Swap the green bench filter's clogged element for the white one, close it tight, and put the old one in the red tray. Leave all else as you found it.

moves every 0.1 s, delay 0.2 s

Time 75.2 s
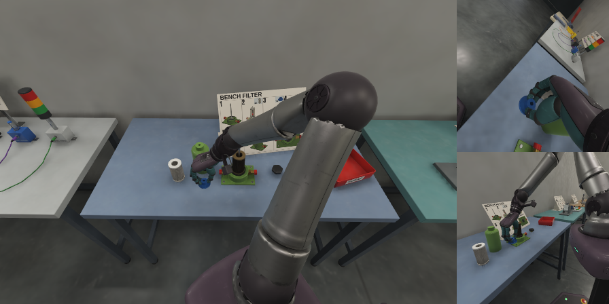C547 R478662364500600499400500495016t515531624i524563625m506563626r490542560l479540554e545547322

R500528499t500504499i500497499l500500499
R501517499t500502499i500499499m500499499
Rt500501500i499500500m500499500r500499501l500500501
Rt500499500i499503500m500502500l500500501
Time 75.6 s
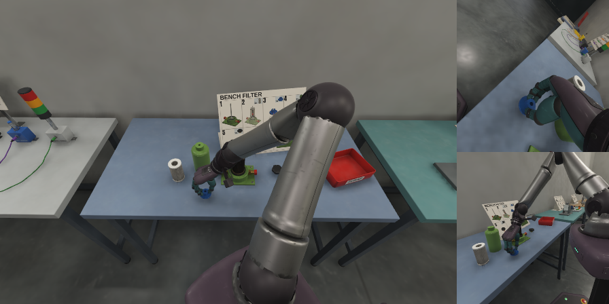C547 R477678363500600500401500489017t515530624i524563626m507563626r490543557l478542552e547558335

Rt500497500i500505500m500505500
R500500499500499500500t500490500i500511500m500512500r500500502l500500502
Rt500487500i500511500m500512500r500500503l500500503
Rt500491500m500507500r500500504l501498504
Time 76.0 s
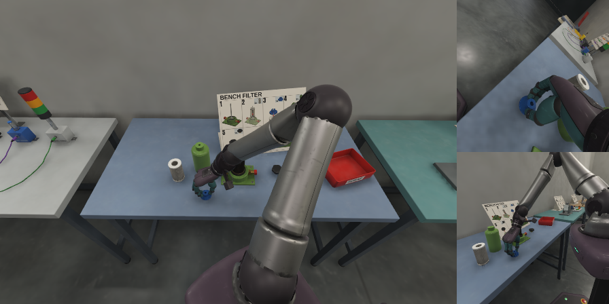C547 R478680364500600500401500489021t515529624i523565625m507565625r490542558l478541553e548560336

Rt500497500i500502500l501499503
Rl500500502
Rr500500502l500500502
hold
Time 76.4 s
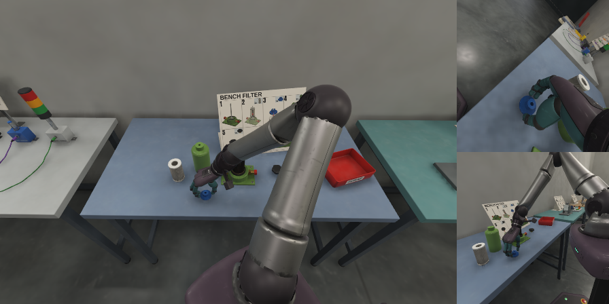C547 R477680363500600500401500488043t515518624i523576626m507575625r490542563l478540557e548560336

hold
R501488499r500499501
R503474500500501500500l500499501
R508456504500506500500r500499501
R515445509500511500500t500494500i500506500m500506500r500499501
R525441517500515500500t500485500i500515500m500515500l501500500
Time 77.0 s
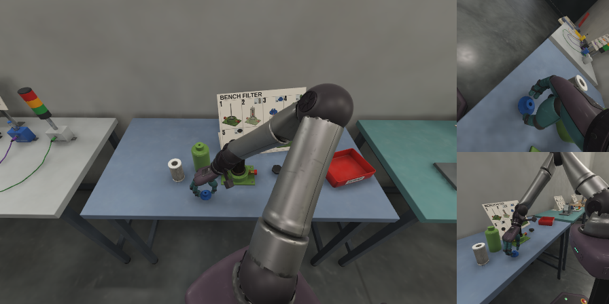C547 R478677363500600500401500489042t515518624i524575626m507575625r490541565l478540559e547558334

R533442524500516500500
R538445529500516500500
R540448532500516500500
R541450532500517500500
